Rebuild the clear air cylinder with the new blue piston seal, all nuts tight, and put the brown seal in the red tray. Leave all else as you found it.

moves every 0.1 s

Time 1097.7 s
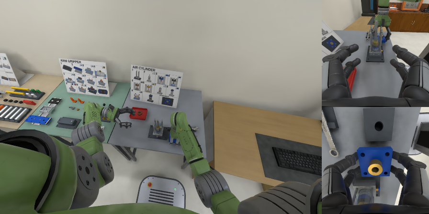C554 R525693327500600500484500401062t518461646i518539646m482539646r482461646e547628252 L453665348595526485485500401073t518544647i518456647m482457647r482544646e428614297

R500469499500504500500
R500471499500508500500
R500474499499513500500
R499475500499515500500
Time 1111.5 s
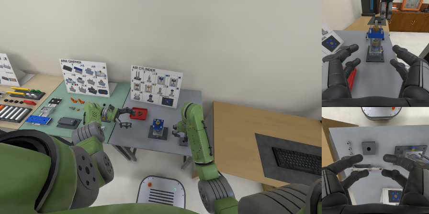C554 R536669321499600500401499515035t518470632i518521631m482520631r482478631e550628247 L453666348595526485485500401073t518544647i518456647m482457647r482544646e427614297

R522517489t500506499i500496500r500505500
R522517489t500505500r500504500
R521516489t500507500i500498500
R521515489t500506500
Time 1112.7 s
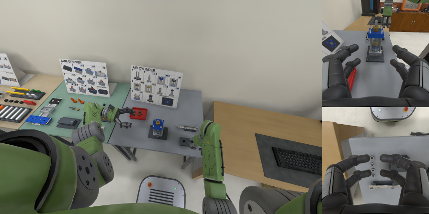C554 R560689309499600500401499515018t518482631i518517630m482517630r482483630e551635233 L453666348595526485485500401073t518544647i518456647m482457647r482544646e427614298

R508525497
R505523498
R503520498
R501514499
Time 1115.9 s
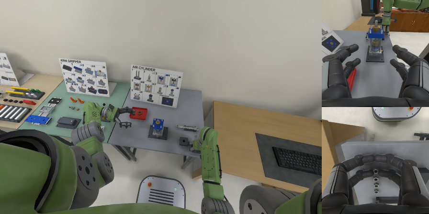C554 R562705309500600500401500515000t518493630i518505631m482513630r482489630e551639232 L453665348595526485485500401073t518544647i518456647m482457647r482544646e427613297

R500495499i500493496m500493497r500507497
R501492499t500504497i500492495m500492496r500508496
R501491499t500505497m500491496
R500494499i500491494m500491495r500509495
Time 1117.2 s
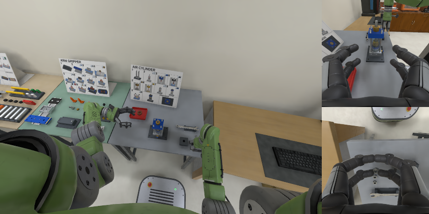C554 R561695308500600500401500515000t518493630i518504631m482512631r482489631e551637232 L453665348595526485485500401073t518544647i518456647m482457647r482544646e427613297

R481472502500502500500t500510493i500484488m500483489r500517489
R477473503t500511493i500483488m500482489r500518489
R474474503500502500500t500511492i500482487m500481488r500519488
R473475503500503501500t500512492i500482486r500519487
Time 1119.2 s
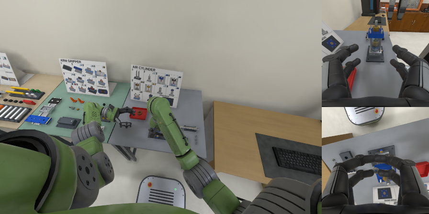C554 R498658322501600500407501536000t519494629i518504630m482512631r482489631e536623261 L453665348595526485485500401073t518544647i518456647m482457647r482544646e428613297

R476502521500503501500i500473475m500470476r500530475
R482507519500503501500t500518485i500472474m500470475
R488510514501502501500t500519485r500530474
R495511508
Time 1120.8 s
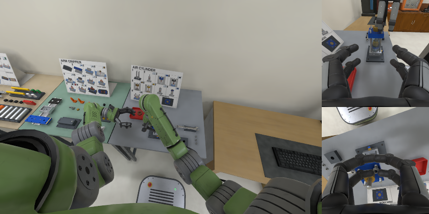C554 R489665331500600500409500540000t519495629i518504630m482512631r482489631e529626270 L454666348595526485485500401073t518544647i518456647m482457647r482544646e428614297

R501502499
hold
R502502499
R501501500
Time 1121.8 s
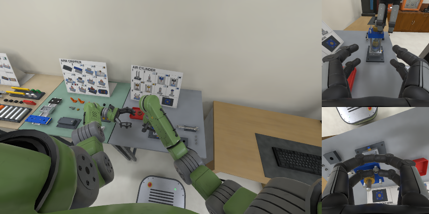C554 R489667331500600500409500540000t519495629i518504630m482512631r482489631e530627270 L454666348595526485485500401073t518544647i518456647m482457647r482544646e428614297

R502502499
hold
R501501500m500469474r500530474
hold
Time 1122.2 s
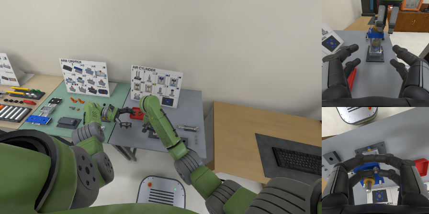C554 R489667331500600500409500540000t519495629i518504630m482512631r482489631e530627270 L454666348595526485485500401073t518544647i518456647m482457647r482544646e428614297

hold
hold
R499500501500519500500
R497500503500538500500
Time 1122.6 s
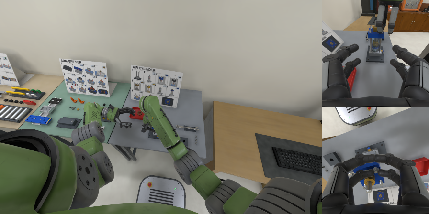C554 R488667332500600500413500549000t519495629i518504630m482513631r482489631e529628270 L454666348595526485485500401073t518544647i518456647m482457647r482544646e428614298

R496500504500548500500
R497501506500549500500
R498500507500549500500
R499500506500546500500
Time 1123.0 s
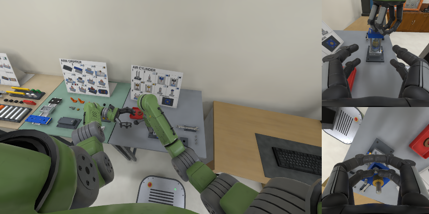C554 R486668334500600500463500593000t519495629i518504630m482512631r482489631e527629273 L454666348595526485485500401073t518544647i518456647m482457647r482544646e428614297

R500500504500530501500
R501500502500513501500
hold
R501500500501500500500
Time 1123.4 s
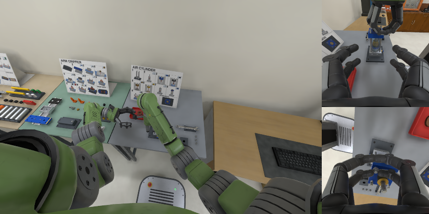C554 R486667335500600500489500599000t519495629i518504630m482512631r482489631e527629274 L454666348595526485485500401073t518544647i518456647m482457647r482544646e428614297

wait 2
Rt499518485m500470475
Rt499512490i500479483m500476482r500524482
Rt499500498i500497495m500490494r500509494
Rt500491501i500510500m500502499r500497499
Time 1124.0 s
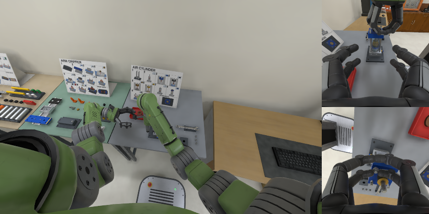C554 R486667335500600500489500599000t518494629i518504630m482512631r482489631e527629274 L454666348595526485485500401073t518544647i518456647m482457647r482544646e428614297

Rt500491502i500512501m500504500r500496500
R502500499m500505500r500495500
Rt500497501m500503501
Rr500499500
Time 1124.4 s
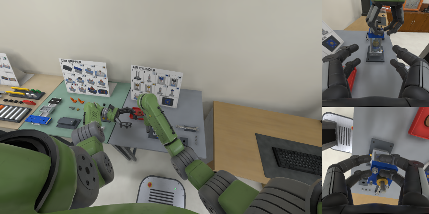C554 R486668335500600500489500599014t518485631i518515630m482516630r482484630e527629273 L454666348595526485485500401073t518544647i518456647m482457647r482544646e428614297

R500499498500497500500
R501499496500481500500
R503499494500463500500
R505499492500453500500
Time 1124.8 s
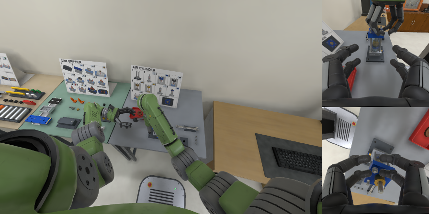C554 R486668334500600500464500593015t518485631i518515631m482516631r482484630e527629273 L454666348595526485485500401073t518544647i518456647m482457647r482544646e428614297

R505499493500451500500
R506499494500451500500
R506499495500455500500
R505499496500471500500
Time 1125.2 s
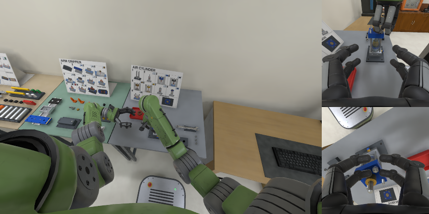C554 R488667332499600500413499549015t518485631i518515631m482516631r482484630e529628270 L454666348595526485485500401073t518544647i518456647m482457647r482544646e428614297

hold
hold
hold
Rt500506500i500495500m500495500r500505500
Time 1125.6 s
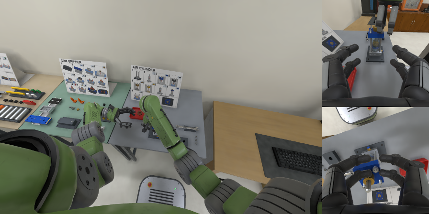C554 R489667332500600500408500540015t518485631i518515631m482516631r482484630e530628270 L454666348595526485485500401073t518544647i518456647m482457647r482544646e428614297

R500500498500500500500
Ri500495500m500495500
R501499499t500504500i500495500m500495500r500505500
R501499499t500503500i500495500m500499500r500500501
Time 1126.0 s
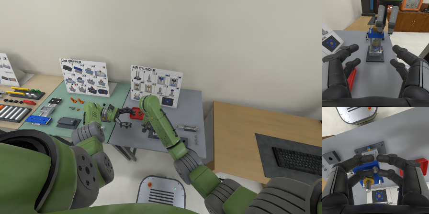C554 R488667332500600500408500540002t518492631i518509631m482511632r482488631e529628270 L454666348595526485485500401073t518544647i518456647m482457647r482544646e428614297

Rt500503500i500495500r500500499
Ri500498500m500498499r500502499
Rt500502497i500496496m500493496r500507496
Ri500496497r500507497
Ri500496497r500508497
Rt500502499i500496498m500492496r500508496
Rt500503498i500495497m500491495r500509495
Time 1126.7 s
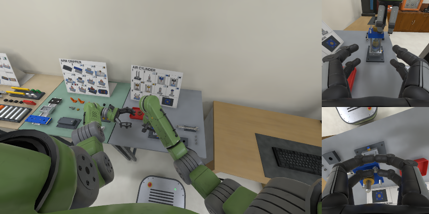C554 R488667332500600500408500540000t518493629i518506629m482511631r482488631e529628270 L454666348595526485485500401073t518544647i518456647m482457647r482544646e428614297

R500500500500510500500i500494497m500490495r500510495
R497500502500529500500t500504498i500494496m500489494r500511494
R496500503500543500500t500504498i500493496m500488494r500512494
R496500504500548500500t500505497i500493495m500487493r500513493
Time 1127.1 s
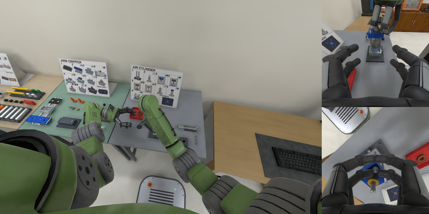C554 R487667333500600500434500575000t518494629i518505629m482511631r482488631e528629272 L454666348595526485485500401073t518544647i518456647m482457647r482544646e428614297

R497500505500549500500t500505497i500492495m500487492
R498500506500549500500t500506497i500491495m500486492r500514492
R499500505500538501500t500506496i500491494m500485491r500515491
R500500502500519501500i500490494r500516491
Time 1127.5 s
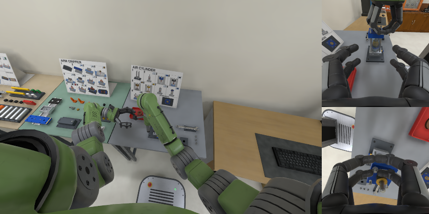C554 R486668335500600500488500599000t518494629i518505629m482511631r482488631e526629274 L454666348595526485485500401073t518544647i518456647m482457647r482544646e428614297

Rt500507496i500489493m500484490r500517490
R501500499501500500500t500507495i500488492m500483489
Rt500508495m500482489r500518489
Ri500487491m500482488r500519488
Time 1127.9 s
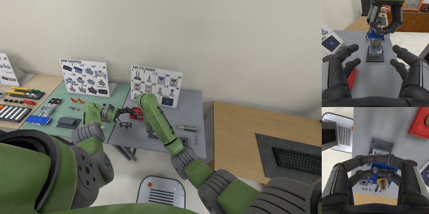C554 R486668335500600500490500599000t518494629i518505629m482511631r482488631e527629274 L454666348595526485485500401073t518544647i518456647m482457647r482544646e428614297

Rt500506496i500489493m500484490r500517490
Rt500500498i500497497m500491494r500509494
Rt500493501i500507501m500501498r500500498
Rt500491502i500511502m500504500r500497500
Rm500505500r500496500
hold
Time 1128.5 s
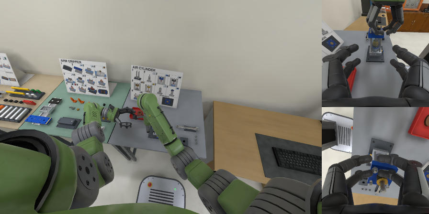C554 R486668335500600500489500599011t518486630i518513630m482514630r482486630e527629274 L454666348595526485485500401073t518544647i518456647m482457647r482544646e428614297

Rm500502500r500498500
hold
R501499497500490500500r500501500
R502499495500471500500
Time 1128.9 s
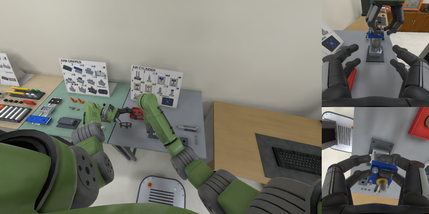C554 R486668335500600500488500599015t518485631i518516630m482516631r482484630e527629274 L454666348595526485485500401073t518544647i518456647m482457647r482544646e428614297

R503499493500457500500
R504499492500452500500
R506499493500451500500
R507500494500451500500
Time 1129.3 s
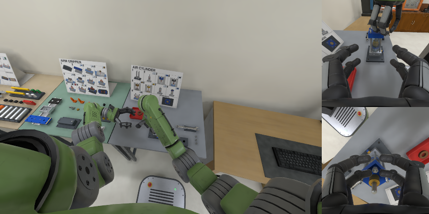C554 R487667332500600500428499569015t518485631i518516630m482516631r482485630e528629271 L454666348595526485485500401073t518544647i518456647m482457647r482544646e428614297

R506500495500462500500
R503500497500480500500
Re499493501
hold
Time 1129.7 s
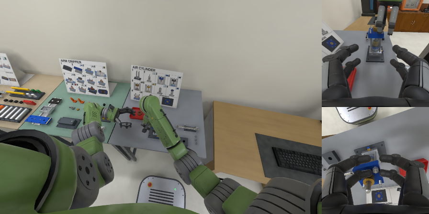C554 R488668332499600500408499539015t518485631i518516630m482516631r482485630e529628270 L453666348595526485485500401073t518544647i518456647m482457647r482544646e428614297

hold
hold
Rt500505500i500495500m500495500r500505500
hold
Rt500505500i500495500m500495500r500505500
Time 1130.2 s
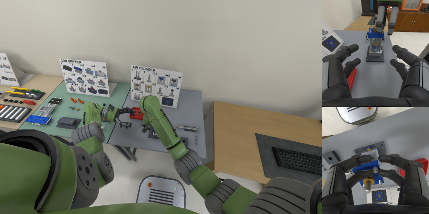C554 R489668332500600500408500540008t518488631i518513631m482513631r482488631e530628270 L454666348595526485485500401073t518544647i518456647m482457647r482544646e428614297

Rt500504500i500495500m500495500r500501500
R501499499i500495500m500500499r500500499
Rt500504500i500495500
Rt500504500i500495500
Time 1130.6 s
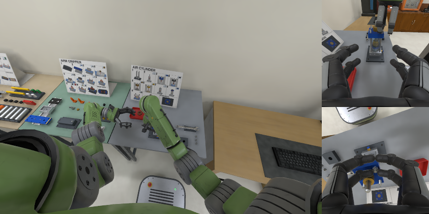C554 R489668332500600500408500540000t518492631i518507631m482512630r482488630e530628270 L454666348595526485485500401073t518544647i518456647m482457647r482544646e428614297

Rt500501498i500497498m500496498r500504498
Rt500508493i500487490m500485492r500515492
Rt500515487i500477481m500475483r500525483
Rt500519484i500472475m500468475r500531475
Rm500468474r500531474
R500500499500511500500t501518486
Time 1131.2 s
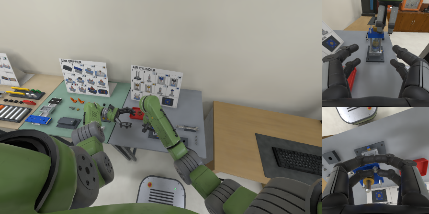C554 R489667332500600500408499540000t517495629i518505629m482512631r482488631e530628270 L454666348595526485485500401073t518544647i518456647m482457647r482544646e428614297

R497500501500529500500
R496500503500543500500m500468473
R496500504500548500500i500473476
R497500505500549500500
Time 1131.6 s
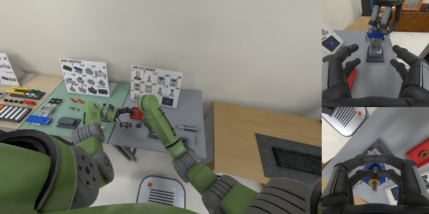C554 R487668333500600500441500581000t519495629i518505629m482511631r482488631e528629272 L454666348595526485485500401073t518544647i518456647m482457647r482544646e428614297

R498500505500549500500
R499500504500538501500
R500500502500519501500
hold
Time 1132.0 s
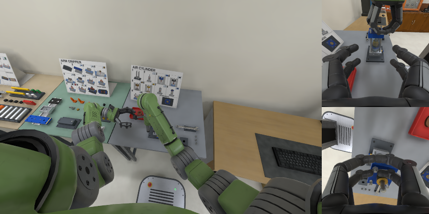C554 R486668335500600500488500599000t519495629i518505629m482511631r482488631e527629274 L454666348595526485485500401073t518544647i518456647m482457647r482544646e428614297

R500500499500500500500
hold
hold
Rt500515487i500475479m500471476r500530476
Rt500506495i500488491m500482488r500518488
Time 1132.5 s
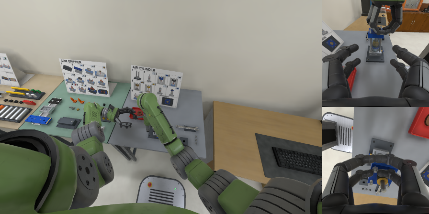C554 R486668335500600500490500599000t519495629i518505629m482511631r482488631e526629274 L453666348595526485485500401073t518544647i518456647m482457647r482544646e428614297

Rt500494500i500504499m500498497r500503497
Rt500490502i500511502m500504500r500497500
Rm500505500r500496500
Rm500506500
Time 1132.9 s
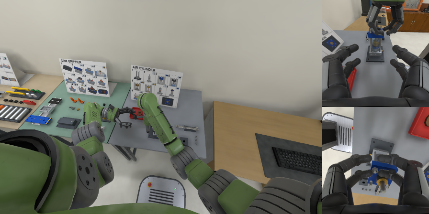C554 R486668335500600500489500599012t519486630i518513630m482514630r482485631e527629274 L453666348595526485485500401073t518544647i518456647m482457647r482544646e428614297

Rm500503500r500498500
Rt499499500
R502499497500490500500m500499500
R503500495500471500500
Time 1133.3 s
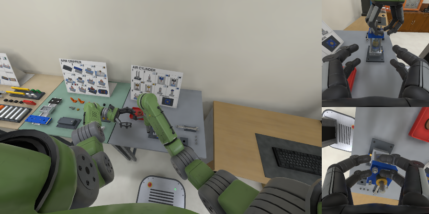C554 R486668335500600500479500598015t518485630i518515631m482516630r482484630e527629274 L454666348595526485485500401073t518544647i518456647m482457647r482544646e428614297

R504500493500457500500
R504499492500452500500
R505499493500451500500
R506499494500451500500
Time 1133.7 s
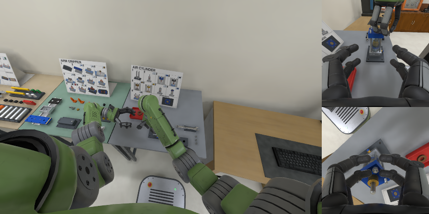C554 R488668332500600500422500562015t518484630i518515631m482515630r482484630e528629271 L454666348595526485485500401073t518544647i518456647m482457647r482544646e428614297

R506499496500462500500
R504500497500480500500
hold
hold
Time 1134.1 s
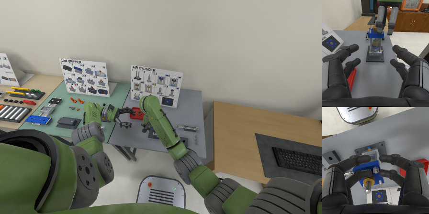C554 R489668332500600500408500539015t518484630i518515631m482515630r482484630e529628270 L454666348595526485485500401073t518544647i518456647m482457647r482544646e428614297

hold
Rt500505500i500495500m500496500r500505500
hold
R500499499i500495500m500496500r500505500
Rt500503500i500495500m500495500r500505500
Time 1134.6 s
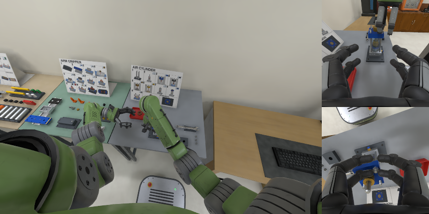C554 R489668332500600500408500540006t518489630i518511631m482512630r482488631e529628270 L454666348595526485485500401073t518544647i518456647m482457647r482544646e428614297

Rt500503500i500495500m500501500r500501500
Rt500503500i500495500r500500499
Rt500504500i500496500
Rt500504500
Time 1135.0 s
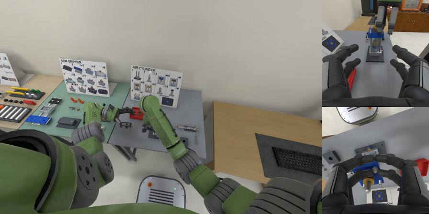C554 R488668332500600500408500540000t518492631i518506631m482513630r482487631e529628270 L453666348595526485485500401073t518544647i518456647m482457647r482544646e428614297

Rt500501499i500496498m500497499r500504499
Rt500501497i500494496m500494497r500506497
Rt500502497i500493495m500493497r500507497
Ri500494497m500495498r500507497
